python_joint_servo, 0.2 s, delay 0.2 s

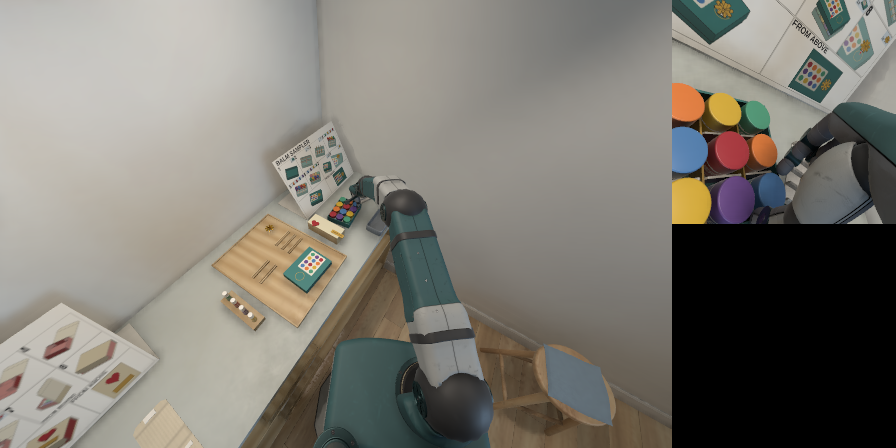R joints -16 69 59 14 -14, 776 209 44, 6 -13 -99, 89 45 0, 22, tips 15 21 125, 15 73 126, 6 44 69. Torso joints 689. Base. Head 9 51. Camera 15 185 815, 62 10 -78, 16 -99 0
arm.servo_j([-0.275, 1.198, 1.035, 0.252, -0.241])
arm.gripper.move(0.022)
arm.move_thumb(0.015, 0.021, 0.125)
arm.move_index(0.015, 0.073, 0.126)
arm.move_middle(0.006, 0.044, 0.069)
torso.move(0.689)
base.move(0.000, 0.000, 0.000)
head.move(0.159, 0.890)

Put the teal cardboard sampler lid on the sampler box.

arm.servo_j([-0.282, 1.086, 1.078, 0.386, -0.118])
arm.gripper.move(0.021)
arm.move_thumb(0.015, 0.022, 0.125)
arm.move_index(0.015, 0.072, 0.126)
arm.move_middle(0.006, 0.044, 0.073)
